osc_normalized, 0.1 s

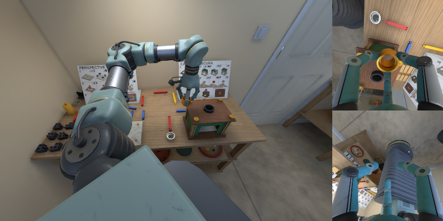R 336 -427 322, 0 29 -96, -100 0 0, 49, tips 0 -33 147, 28 16 147, -28 16 146. L 450 340 236, 0 0 -100, -14 99 0, 43, tips 0 31 146, 26 -14 146, -24 -14 146. Base. Head 50 45. Camera 77 62 606, 45 54 -71, 77 -64 0

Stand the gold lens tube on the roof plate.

[0.000, 0.000, 0.000, 0.000, 0.000, 0.000, 0.30, 0.000, 0.000, 0.000, 0.000, 0.000, 0.000, 0.000, 0.000, 0.000, 0.108, -0.092, 0.036, 0.005, -0.001, 0.088, 0.60, 0.000, 0.000, 0.000, 0.000, 0.000, 0.000, 0.000, 0.000, 0.000, 0.000, 0.000, 0.000, 0.000, 0.000]
